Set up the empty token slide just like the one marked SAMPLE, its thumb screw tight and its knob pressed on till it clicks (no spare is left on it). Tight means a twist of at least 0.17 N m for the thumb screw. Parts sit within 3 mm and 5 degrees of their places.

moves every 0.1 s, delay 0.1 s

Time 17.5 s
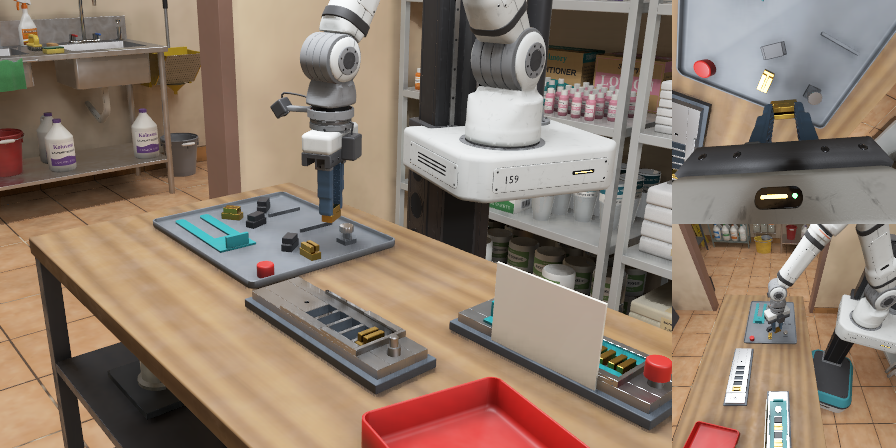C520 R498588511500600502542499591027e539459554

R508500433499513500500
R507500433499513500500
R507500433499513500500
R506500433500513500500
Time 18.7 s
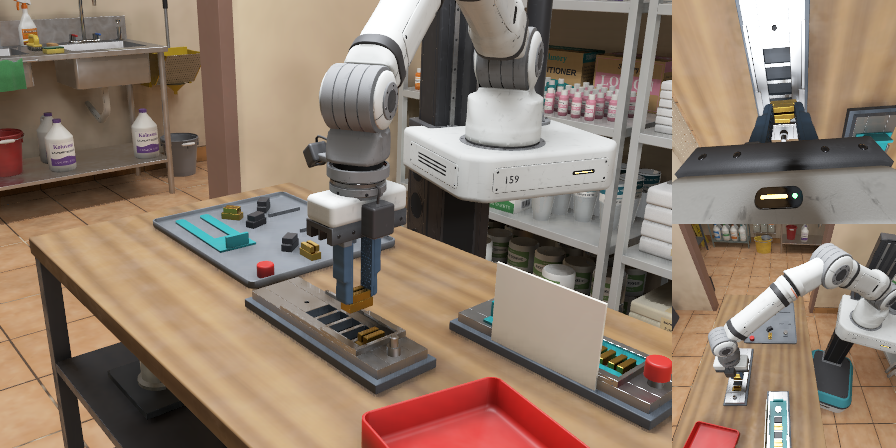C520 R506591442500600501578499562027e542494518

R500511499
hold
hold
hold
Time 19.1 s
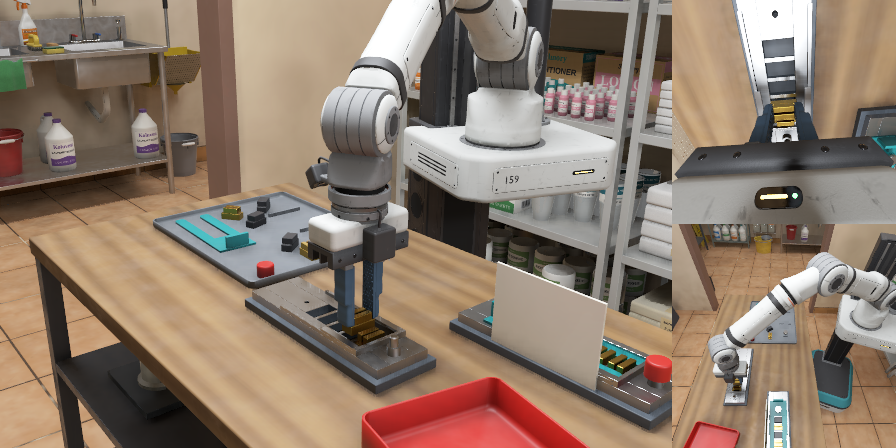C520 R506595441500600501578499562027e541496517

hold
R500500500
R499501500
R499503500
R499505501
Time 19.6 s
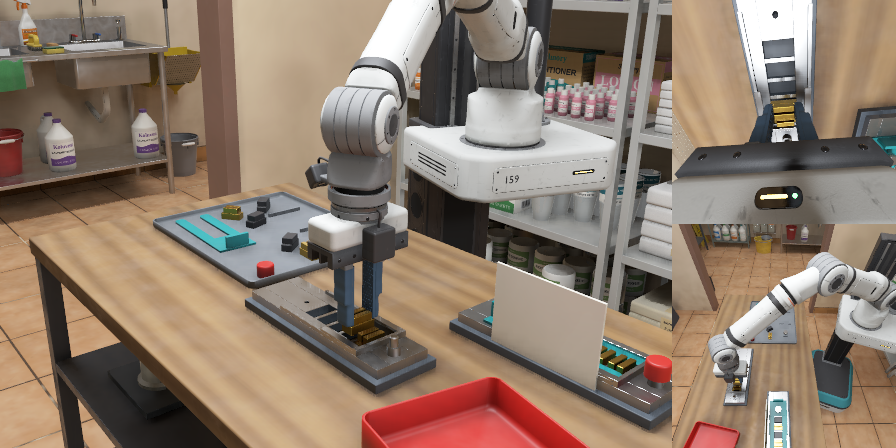C520 R506596441500600501578499562027e541496517

R500505501
R500505501
R500506500
R500506500
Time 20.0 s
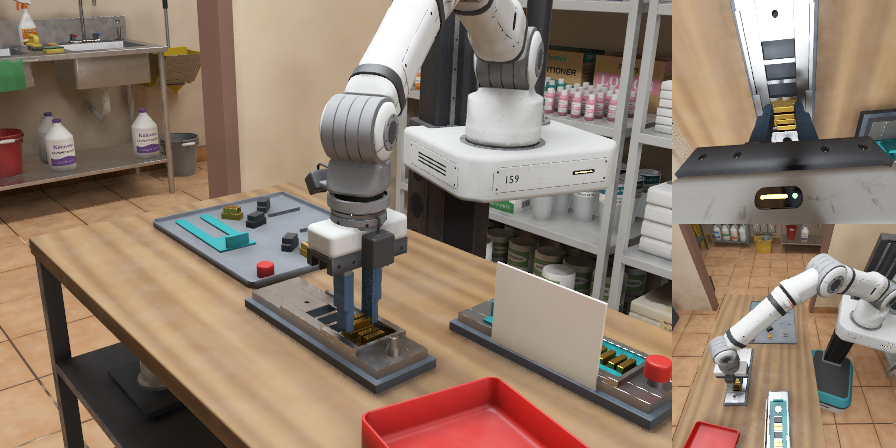C520 R506598441500600501578499562027e541497517

R500504500
R500502500
R500501500500501500514
R500501500500501500507
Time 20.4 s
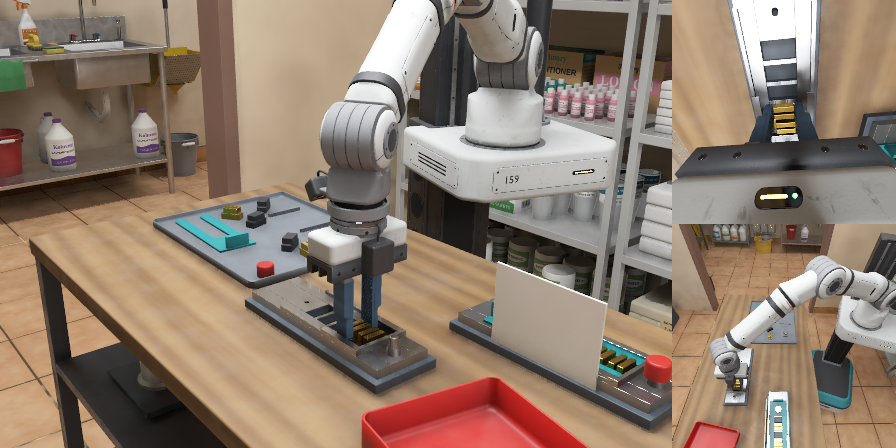C520 R506600441500600501579499562027e541498516

hold
hold
hold
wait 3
R500490501
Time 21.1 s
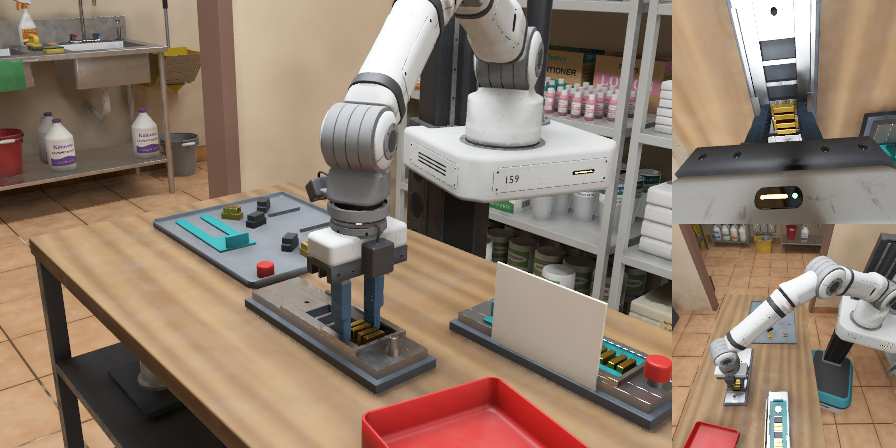C520 R506600441500600501579499561034e541498516

R499480503500499500500
R496472514499496500500
R492474528500494500504
R487482545500490500500
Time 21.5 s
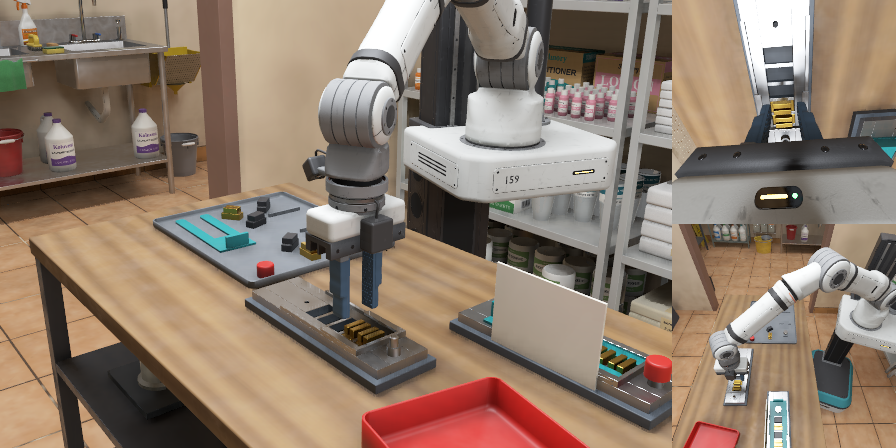C520 R505592445500600501577500564034e541493519

R484492557500487500500
R481499564500486500500
R480500565500486500500
R480500565501486500500
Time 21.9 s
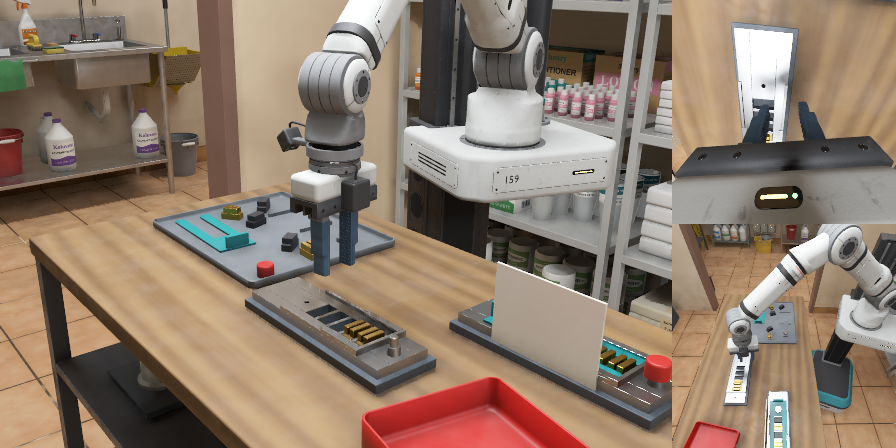C520 R497589470500600500563500578038e538475534

R480499565501486500500
R480499565501485500500
R480500565501485500500
R480500564501486500500
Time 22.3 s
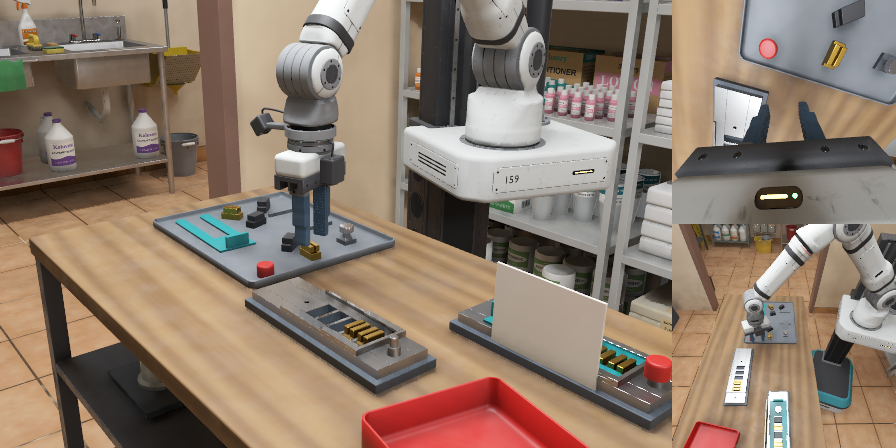C520 R489589497500600501546500589038e534466547

R481500563500486500500
R483501556500488500500
R486504547501490500500
R490510529501493500500
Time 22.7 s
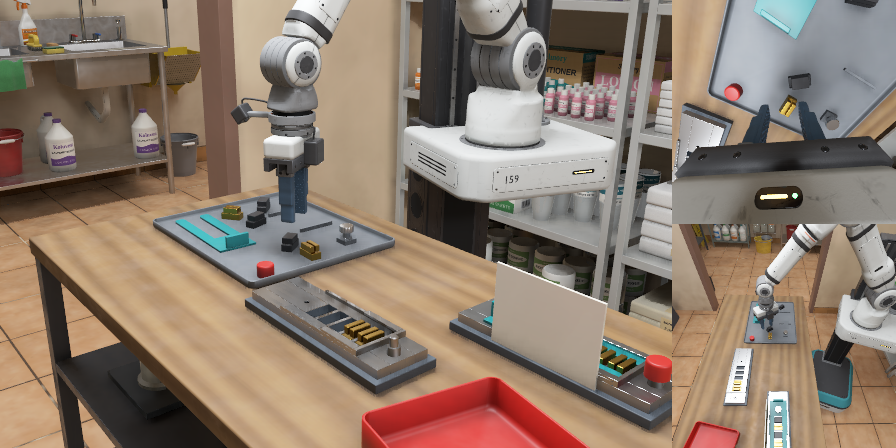C520 R482590519500600500530500595038e530462559

R495515515
R499512504
R500505501
hold
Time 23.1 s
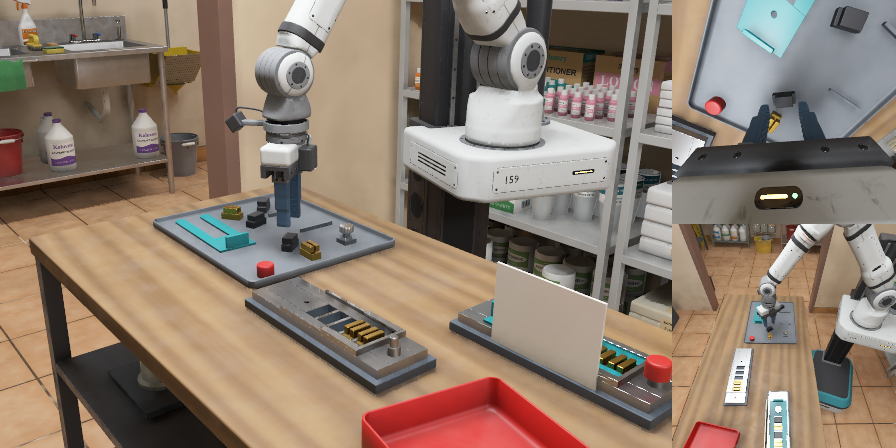C520 R481594523500600501527499596038e527463559

hold
R500509499
R501517499
R501521499
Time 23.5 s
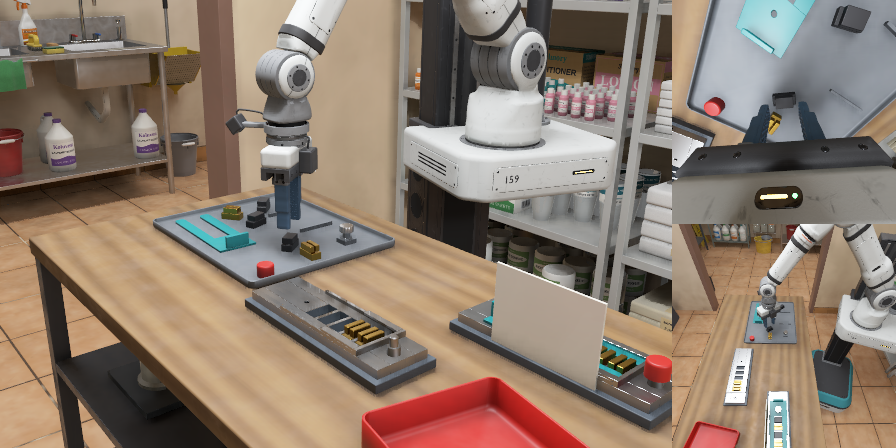C520 R481597523500600501527499596038e526465558

R500518500
R500511500
R500504500
hold
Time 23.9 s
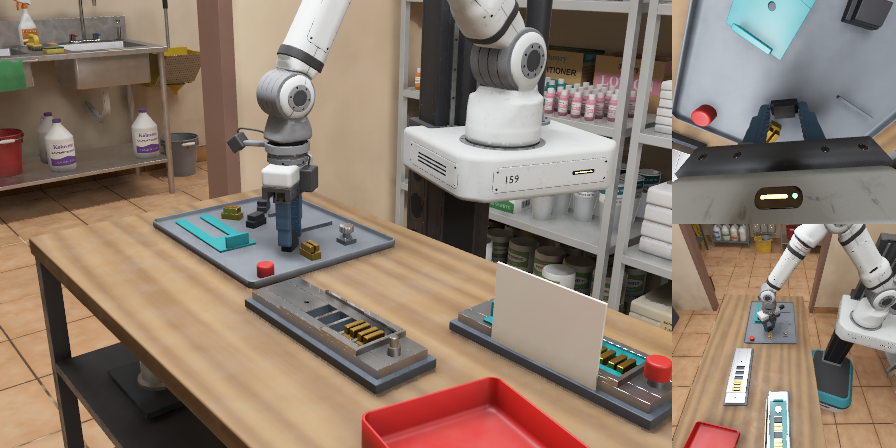C520 R481602523500600501527499596038e524468556

R501499500500499500482
hold
R500500500
hold
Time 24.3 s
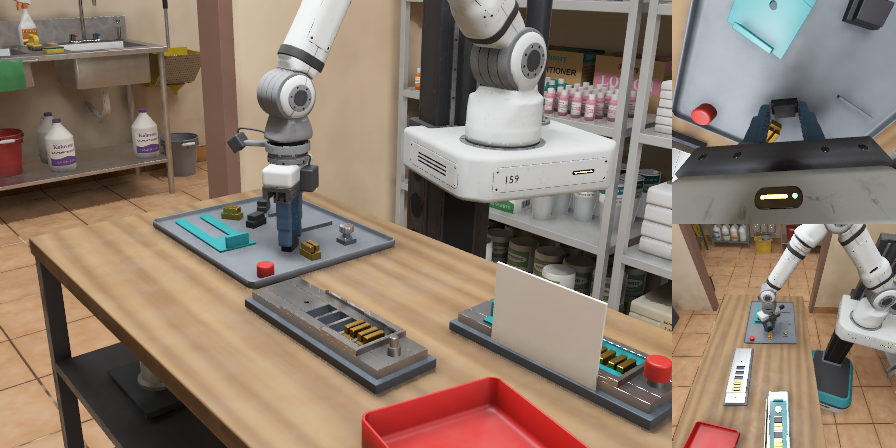C520 R481602523500600501526499596028e524468556

hold
hold
hold
R500500500500500500493
R500500500500500500504
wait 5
R500490501
R500479499500501500500
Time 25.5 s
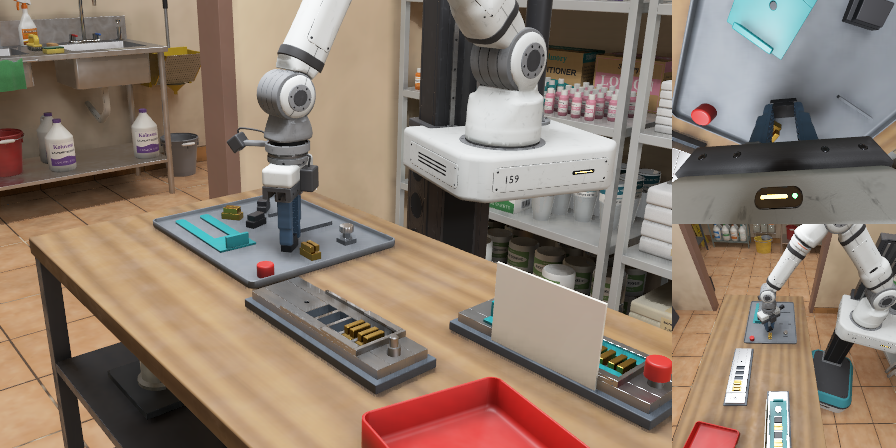C520 R481601523500600501526499596026e524467556

R502467491500503501500
R506466479500505500500
R511474459500509500500
R516487443500513500500
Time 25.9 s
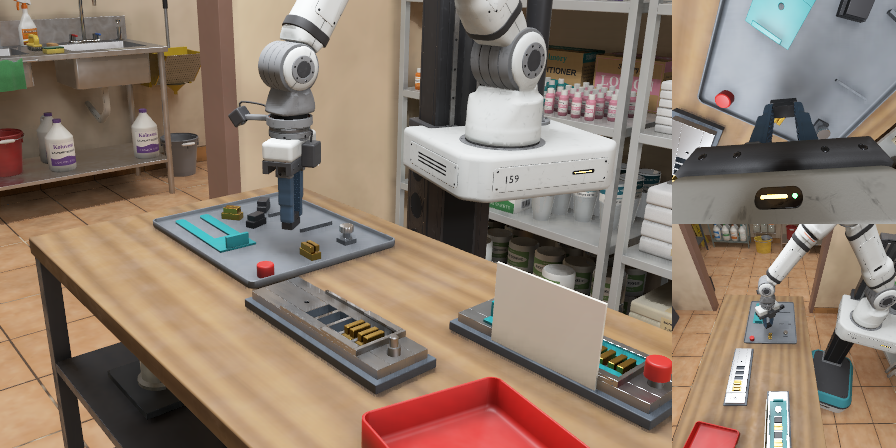C520 R483589515499600501533500594026e531462557

R519497434500515500500
R519499432500516500500
R519500432499516500500
R518500431499516500500
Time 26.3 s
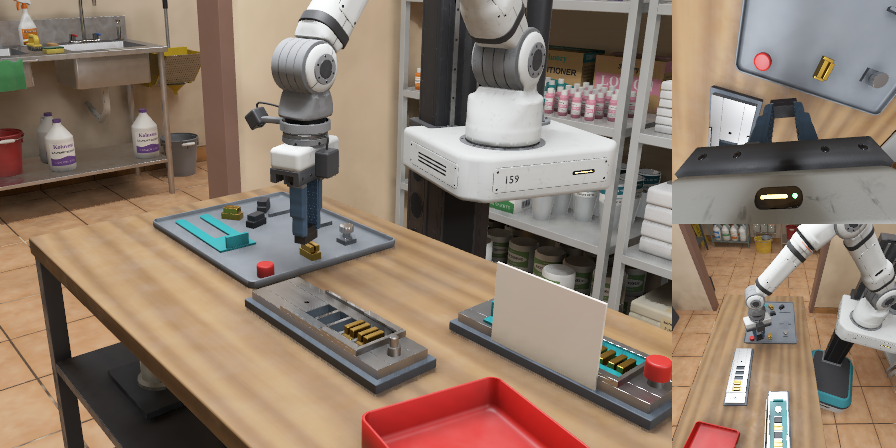C520 R491588488499600502553499585026e535469543

R518500431499516500500
R517500432499516500500
R518500435499515500500
R517502440499514500500
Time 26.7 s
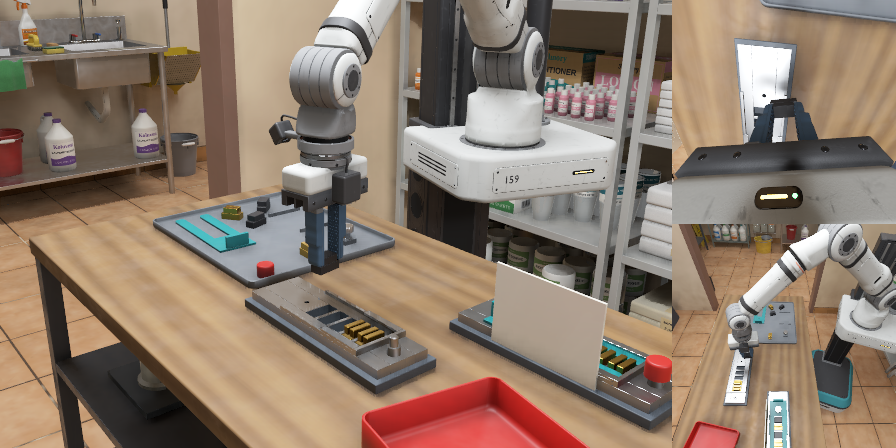C520 R498588461500600501570499571026e539480529

R514507453500511500500
R509513467500508500500
R504517483499504500500
R501517493499502500500
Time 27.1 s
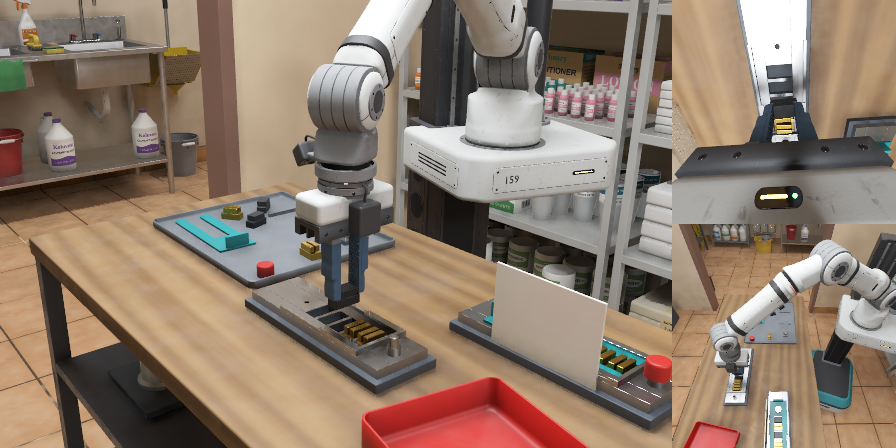C520 R503592446500600502578499563026e540492520

R500511499
R500505500
hold
hold
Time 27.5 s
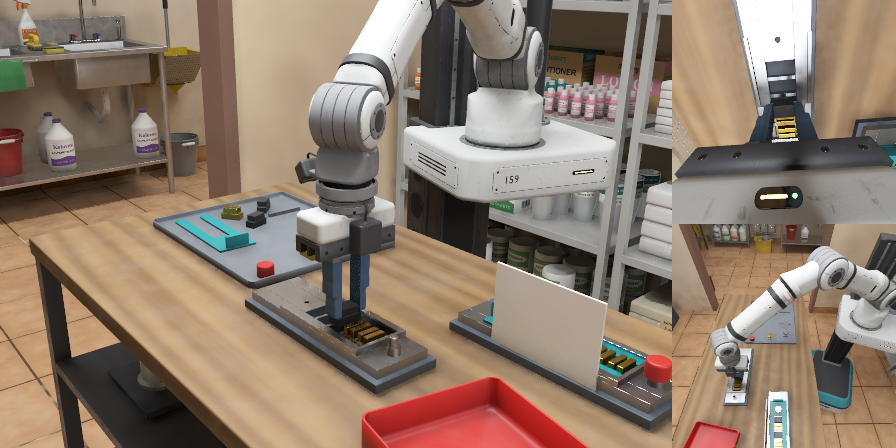C520 R503595446500600501578500562026e540493520

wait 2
R500501500
R499503500
R499504500
R500505500
R500505500
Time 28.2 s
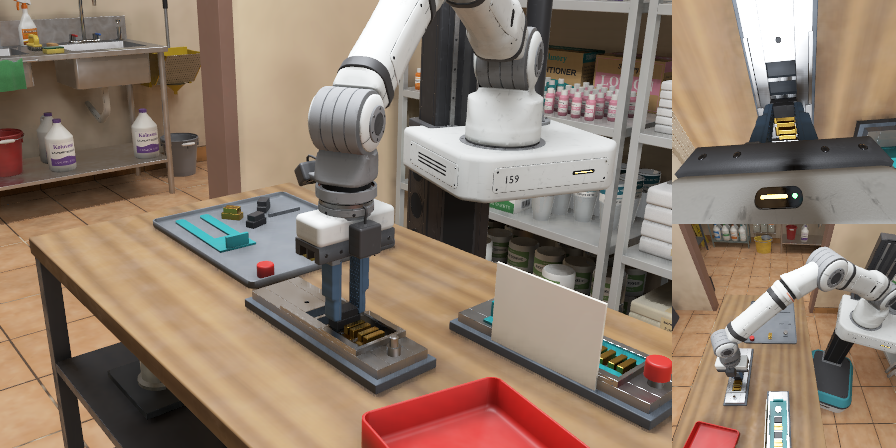C520 R502596446500600501578500562026e539494519

R500506501
R500507500
R500504501
R500503501
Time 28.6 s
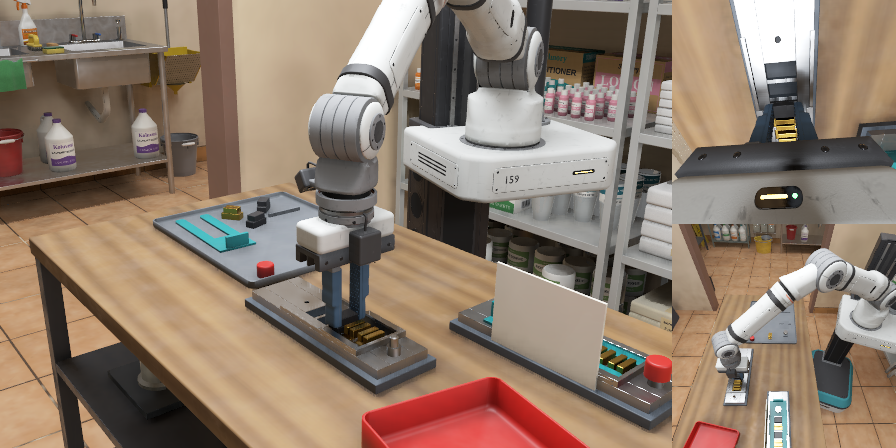C520 R503599446500600501578500562026e539495519

R500501500500500500514
R500501500500500500507
hold
hold
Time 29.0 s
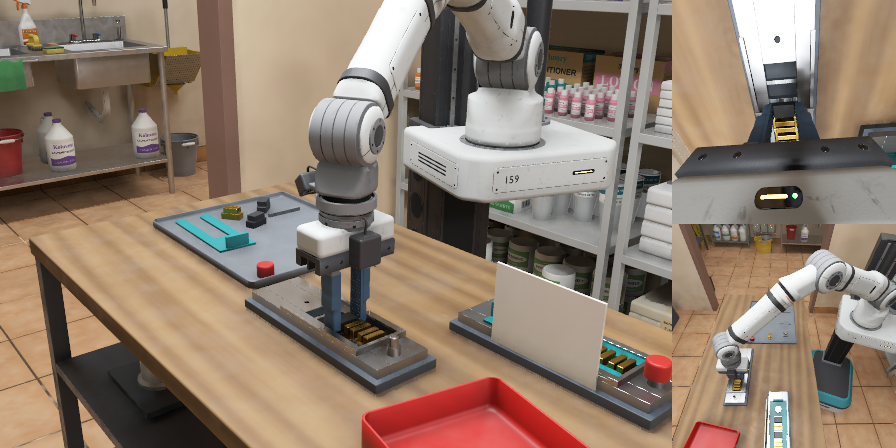C520 R503599446500600501578500562037e539495519

hold
hold
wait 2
R500490500
R499481502500502500500
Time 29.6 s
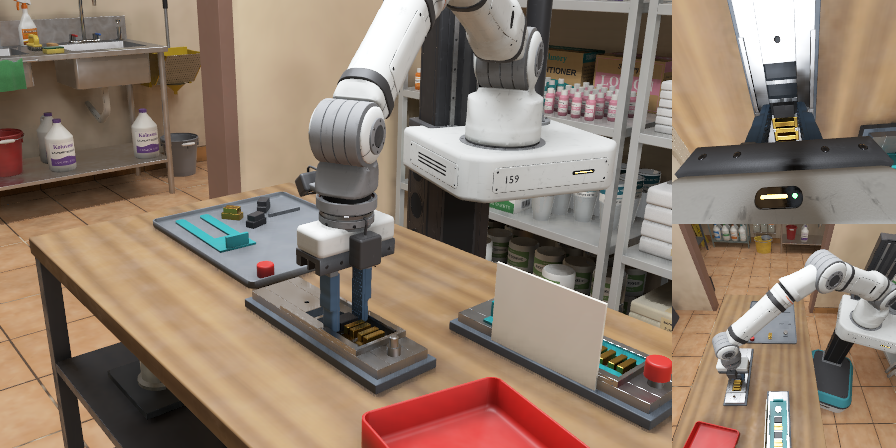C520 R503599446500600501578500562033e539495519

R497473512500508500500
R495474525500516499505
R492482539500526499500
R491492549500533500500
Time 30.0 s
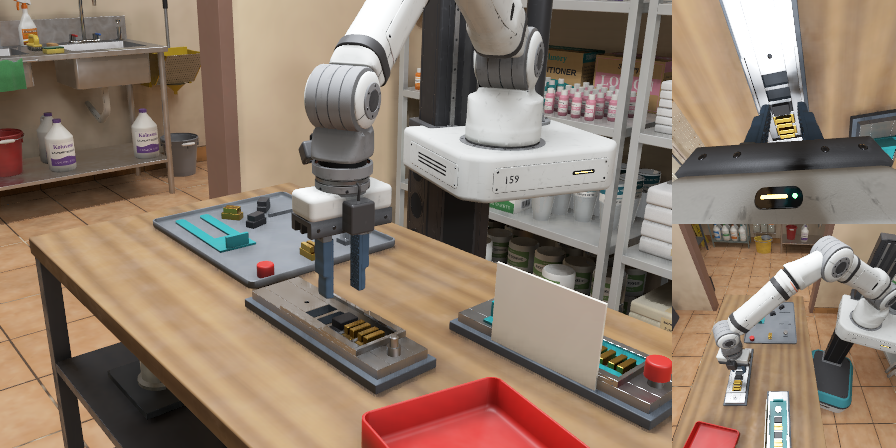C520 R501589454501600501589499545038e539484526

R490499554500536500500
R490500554500537500500
R490501554501537500500
R490501554501537500500
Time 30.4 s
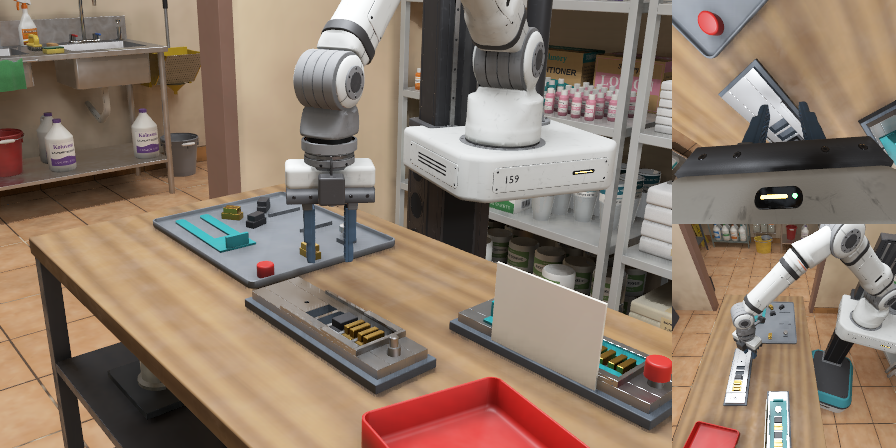C520 R496589475500600500600500495038e538473537

R490500554501537500500
R490499554500537499500
R490499554500536499500
R490500553500535500500
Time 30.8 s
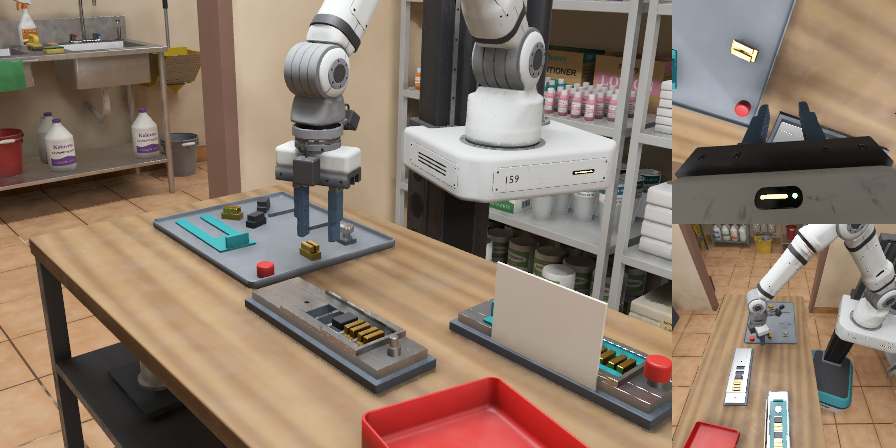C520 R492589497501600499585499447038e535465548

R491502547501532500500
R493505539501527500500
R496511524501517500500
R498515511500508500500
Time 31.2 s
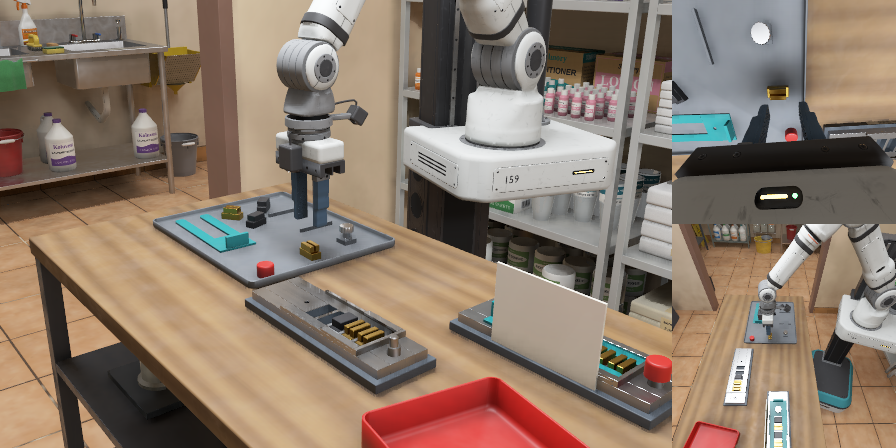C520 R488591513501600499560499420038e533462555

R500511502
hold
R500500500
hold
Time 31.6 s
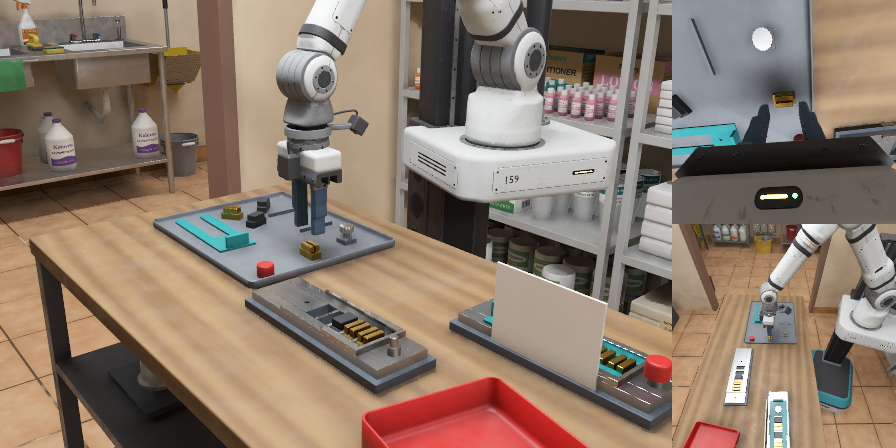C520 R488594513501600499558499418038e532463554

hold
R500508500
R501517500
R500521499
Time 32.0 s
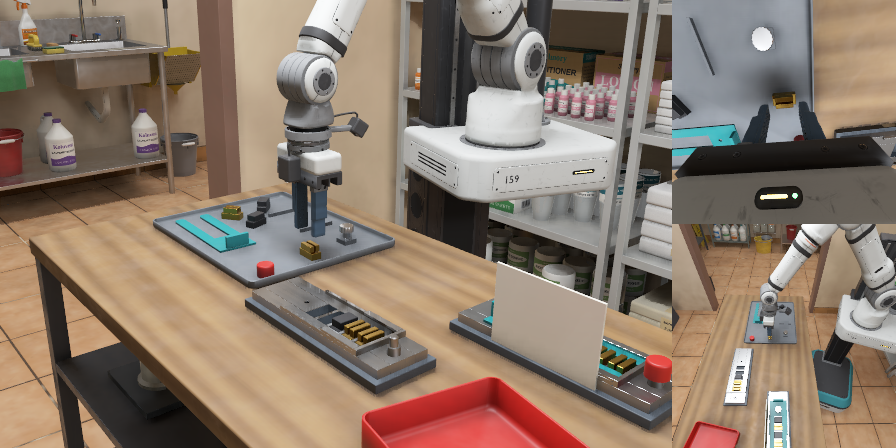C520 R488596513501600499558499419038e531464554

R500518499
R500510500
hold
hold
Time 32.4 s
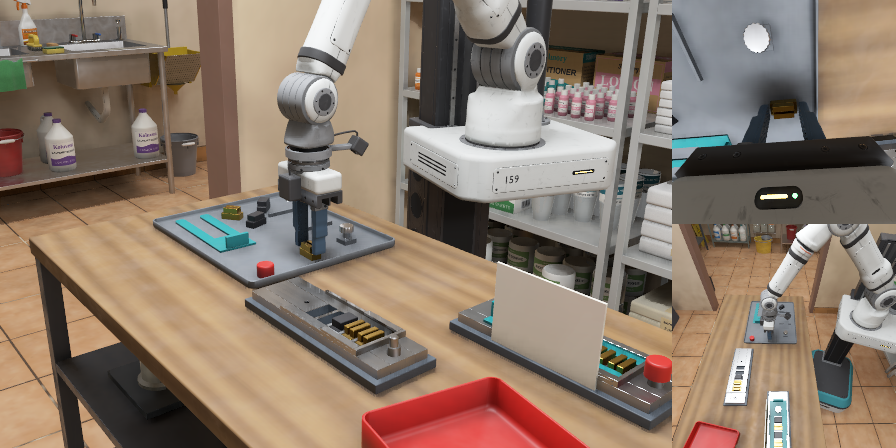C520 R488602513501600499558499419038e528467551

R500499500500501500481
hold
hold
hold
hold
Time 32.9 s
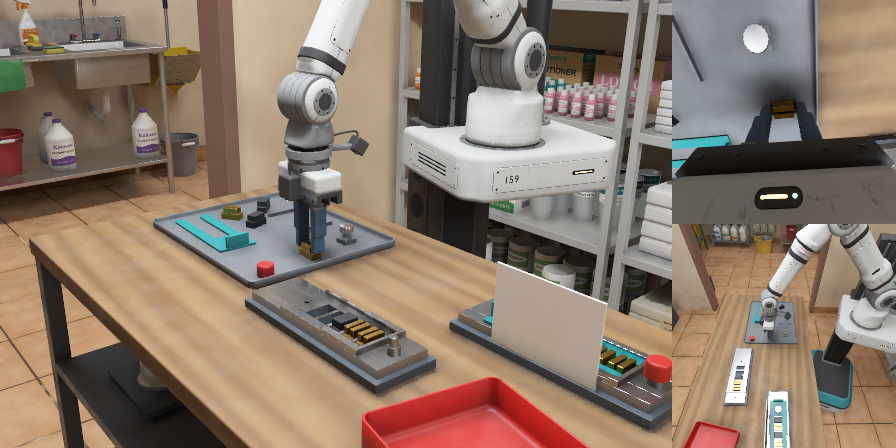C520 R488602513501600499557499418027e529467551

hold
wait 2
R500490500
R500479498500498500500
R501467490500493500500
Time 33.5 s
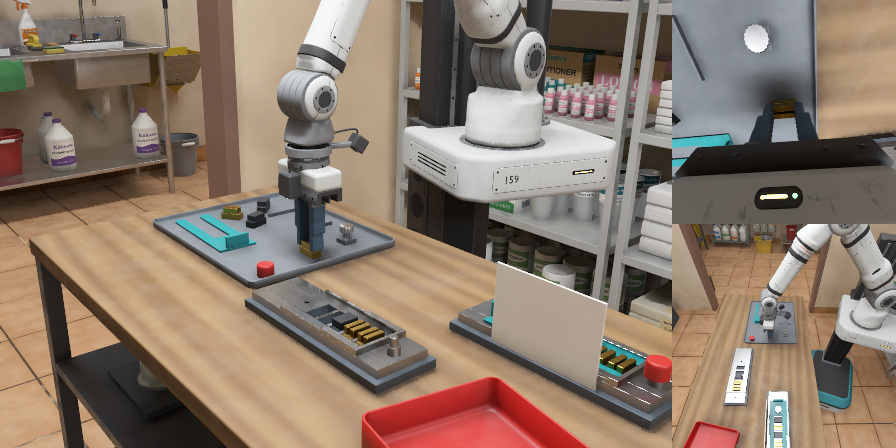C520 R488598513501600499558499419027e530465552

R503464480500486500500
R505474465501475500500
R506487454500466500500
R507498448500461500500
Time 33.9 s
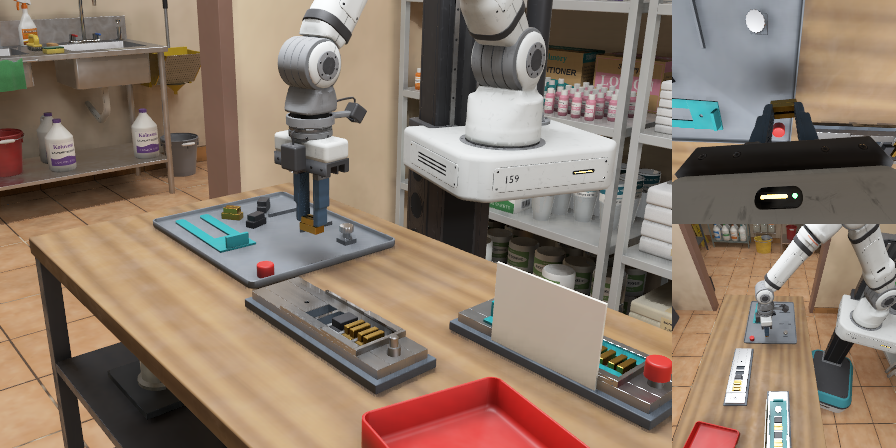C520 R490588501501600500580499440027e535464550

R507499446500461500500
R508499447500460500500
R507500447499460500500
R507500447499460500500
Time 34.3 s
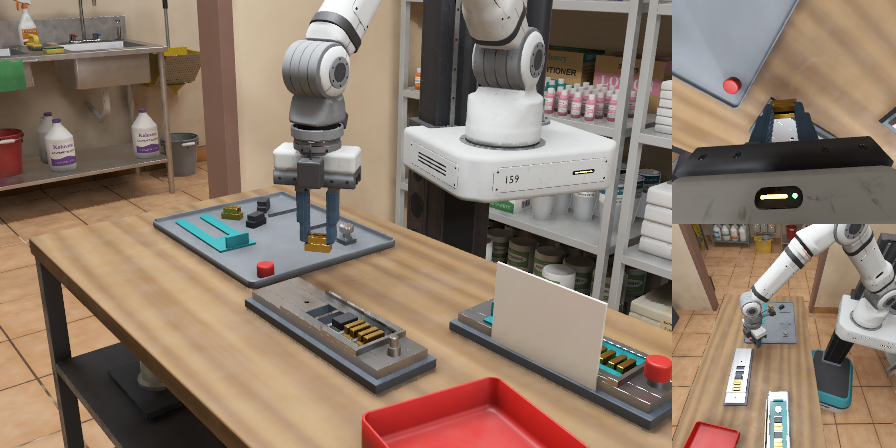C520 R494588479501600501600499492027e537471539

R507500447499461500500
R508500447500461500500
R508502451500463500500
R506506461499470500500
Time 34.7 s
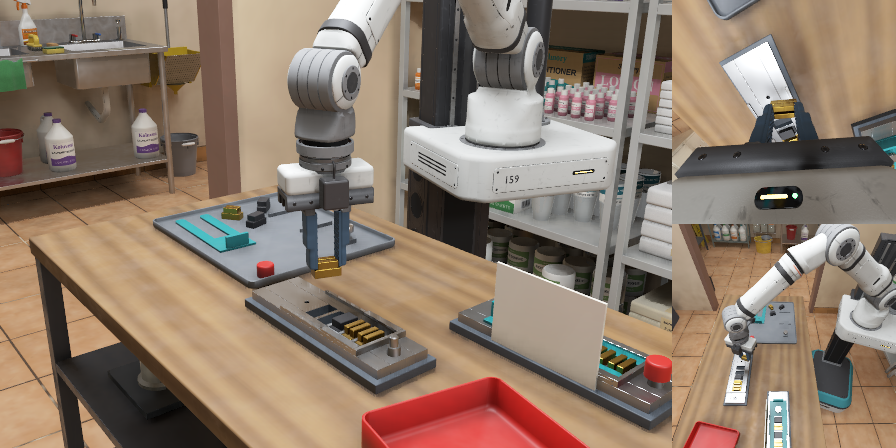C520 R497588459501600502590499544027e538482528

R504511472499479500500
R502516484499488500500
R501517493
R500512498
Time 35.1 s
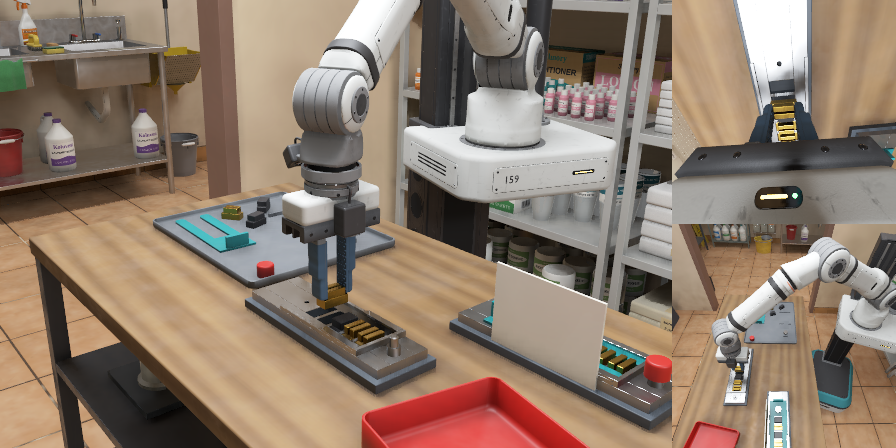C520 R499594451500600501579499562027e538490522

R500504500500500500500
hold
R500499501
hold
hold
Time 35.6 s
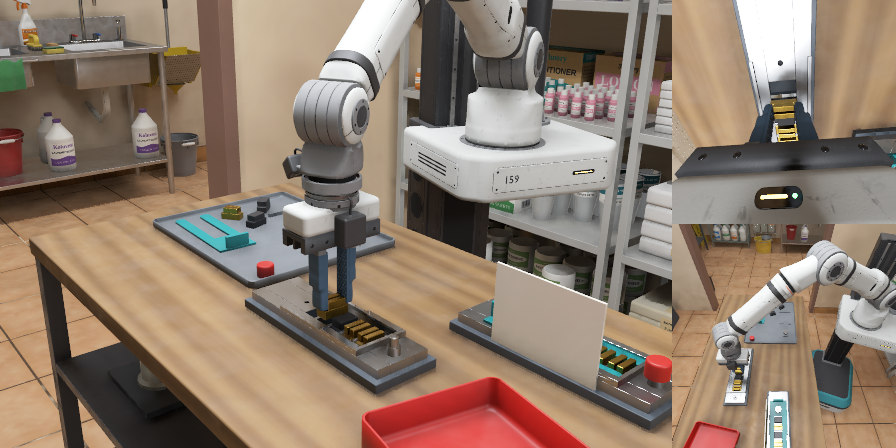C520 R499595451500600501579499562027e537491522

R500501501
R500503500
R500504500
R500505500
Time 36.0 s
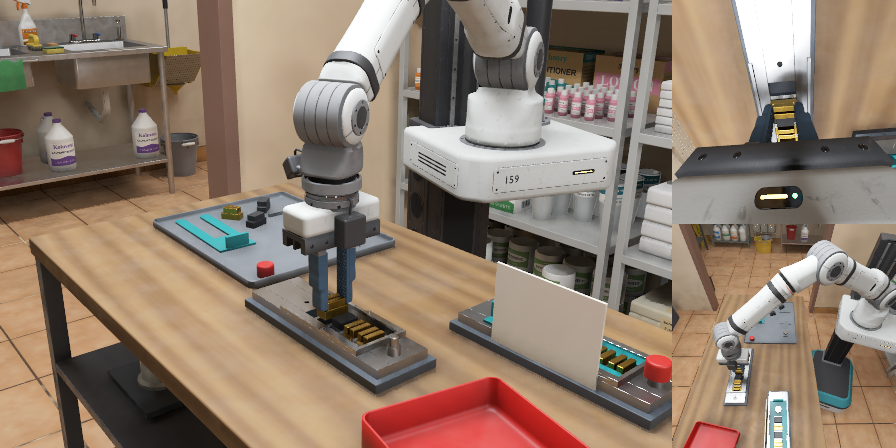C520 R499596451500600501579499562027e537491522

R500505500
R500505501
R500505501
R500504501
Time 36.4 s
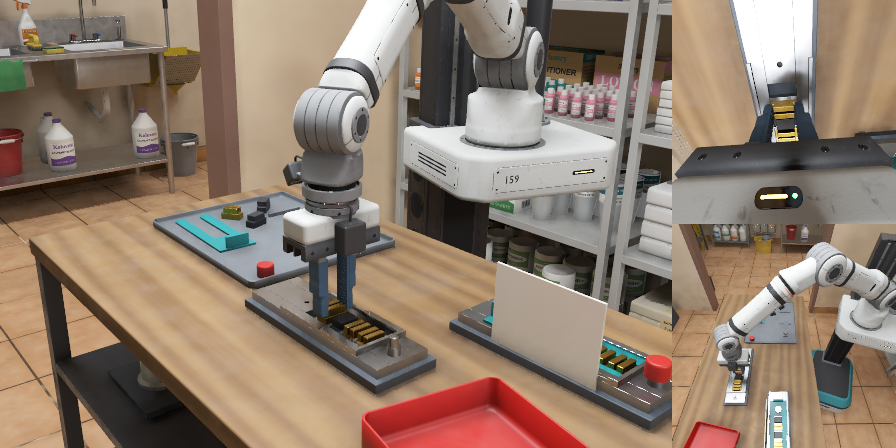C520 R499598451500600501579499562027e537492522

R500503501
R499502500500500500514
R499500500500500500507
hold
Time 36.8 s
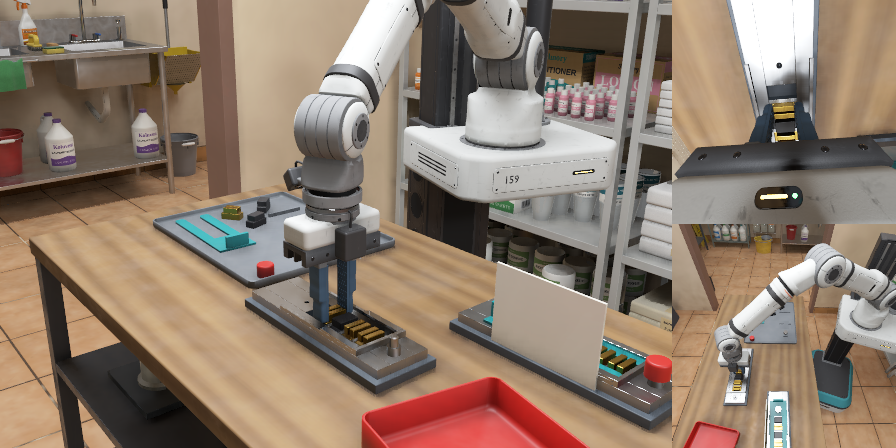C520 R499599451501600501579499562031e537493521

hold
R501500500
hold
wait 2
R500490501
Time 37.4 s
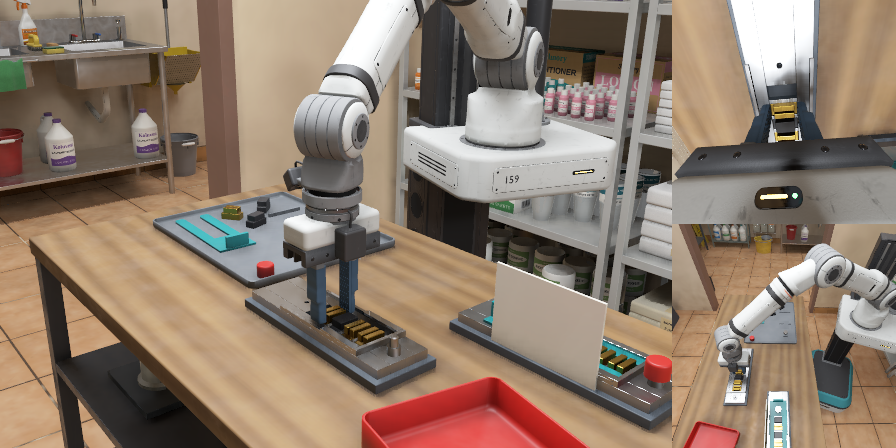C520 R499599451500600501579499562034e537493521

R499480504
R494473517500498500500
R488475533500497500504
R482483550500495500500
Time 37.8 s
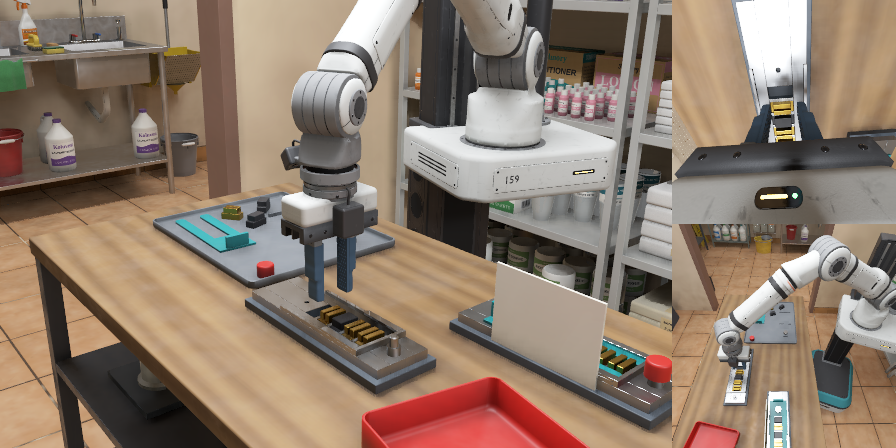C520 R496591457500600501577499563034e537485527

R479493562500495500500
R478500567500494500500
R477501567501494500500
R478500566501494500500
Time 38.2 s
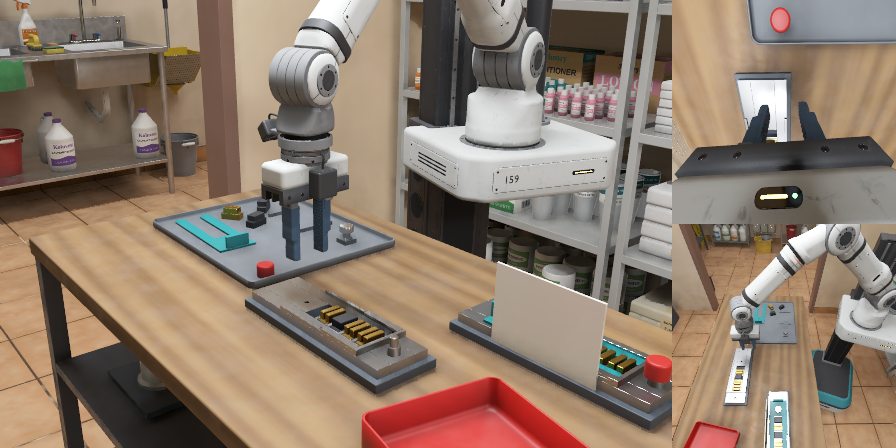C520 R488589482500600500572500569038e533473540

R478499566501494500500
R477499566500494500500
R476499566500494500500
R476500566501494500500
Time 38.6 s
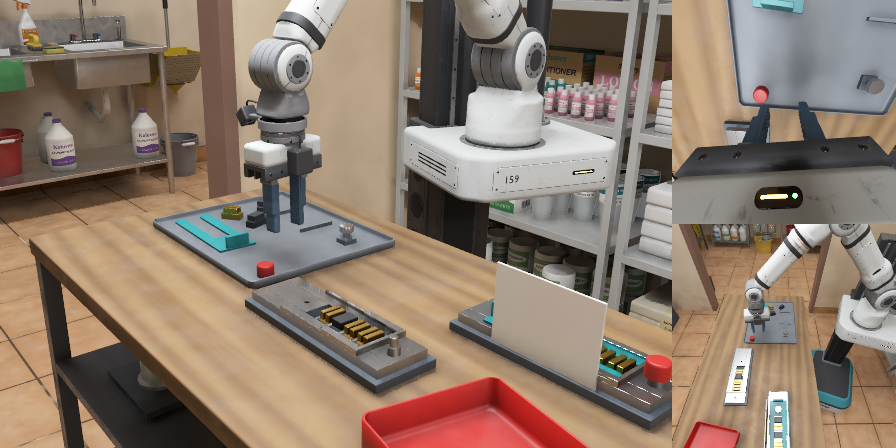C520 R478589509500600500566500575038e528466554

R477500566501494501500
R477500566501494501500
R477501565500494500500
R479502559501495500500
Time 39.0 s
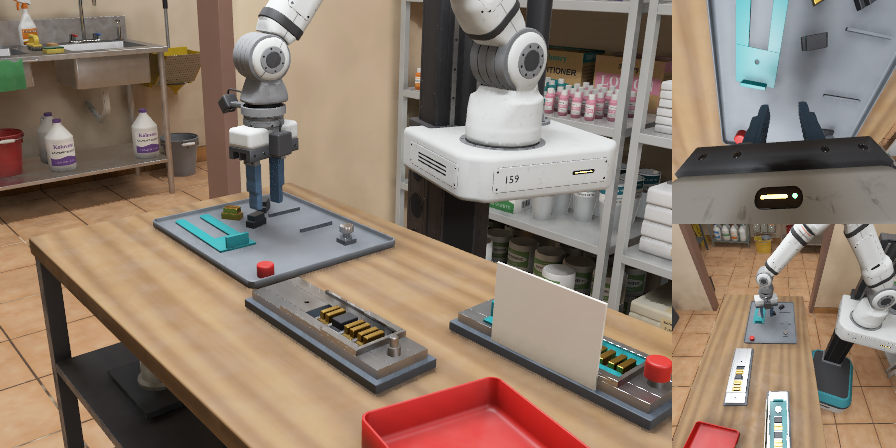C520 R470589532500600501560500580038e525463564

R482505550501496500500
R489510532501497500500
R494515516
R498512505
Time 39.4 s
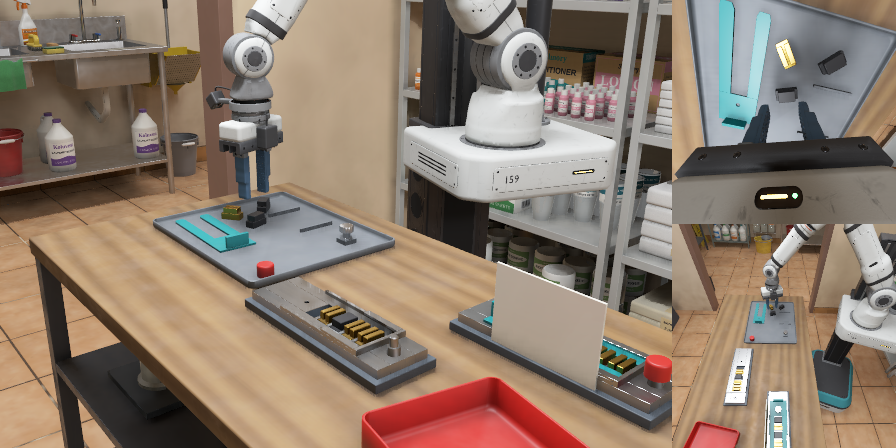C520 R464592549500600501556499583038e520463573

hold
hold
hold
R500501499
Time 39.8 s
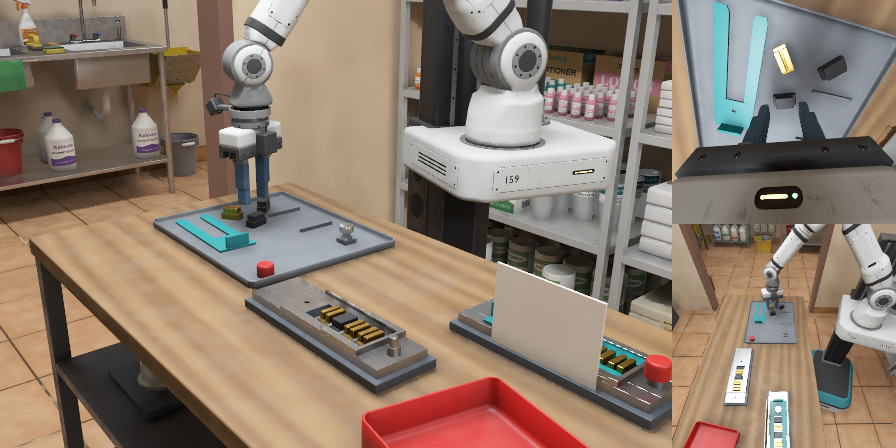C520 R464594550500600501556499583038e518464573

R501505499
R502513500500499500500
R502518500
R501519500
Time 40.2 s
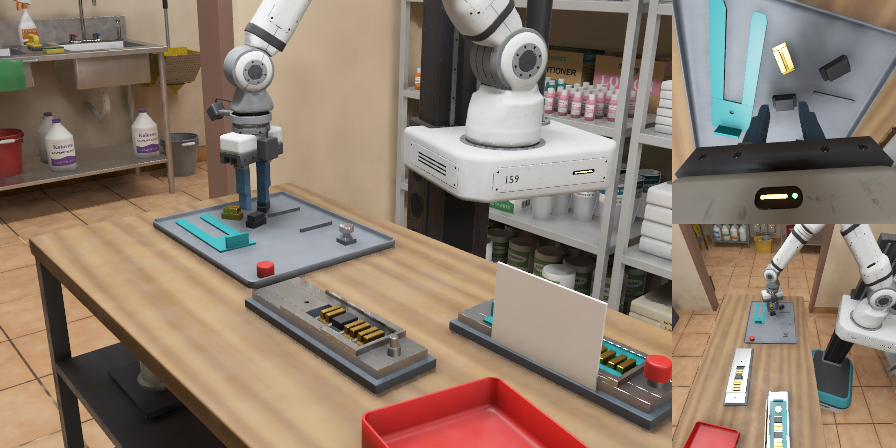C520 R464598550500600501555499583038e516466572

R500513499
R500507500
hold
hold
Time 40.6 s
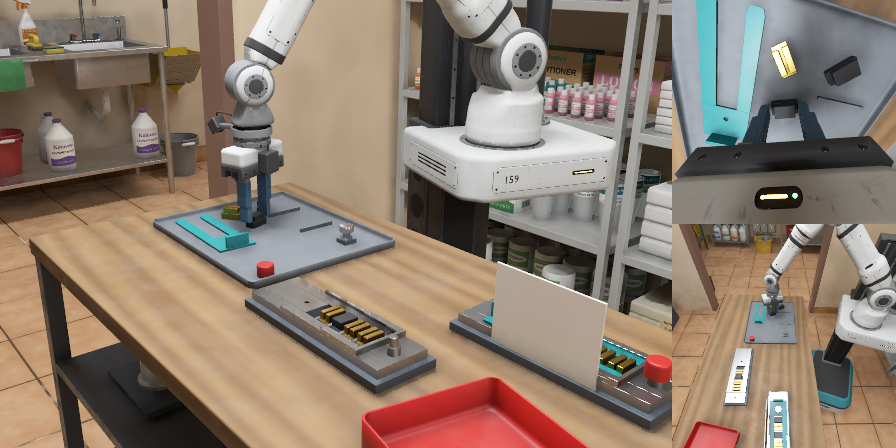C520 R464602550500600501555499583038e514468571

R500500500500500500482
hold
hold
hold
hold
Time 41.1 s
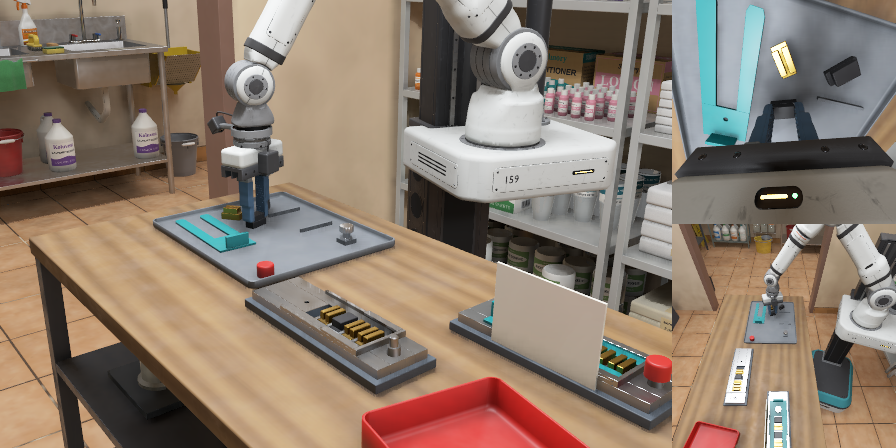C520 R464602550500600501555499583026e514468571

hold
R500499500500500500493
R500499500500500500504
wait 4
R500491500
R501481499
R503470493
R507467483500502500500
